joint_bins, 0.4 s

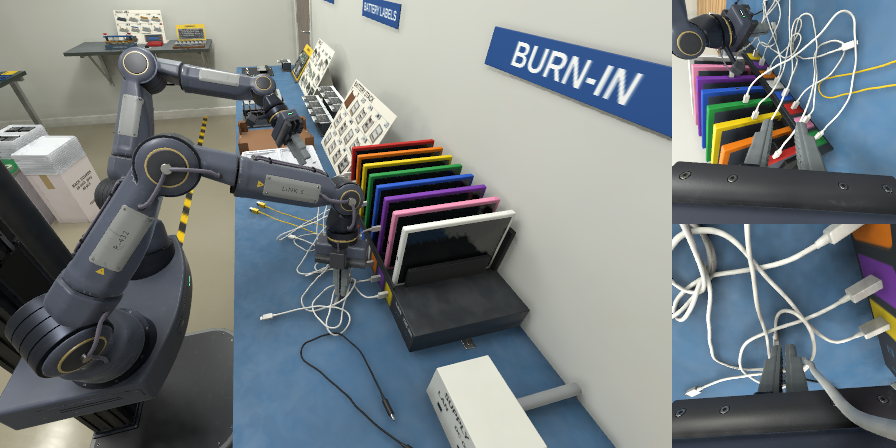R joints -40 58 -48 67 2 75 125, 560 -155 40, -8 -30 -95, 88 -47 8, 3. L joints 46 23 50 88 12 55 16, 539 189 199, 36 -70 -61, -28 55 -79, 24. Torso joints 400. Base. Camera 432 -585 607, 20 74 -64, 97 -24 1

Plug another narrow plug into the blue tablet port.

127 128 128 135 128 122 129 35 128 128 128 128 128 128 128 55 128 128 128 128
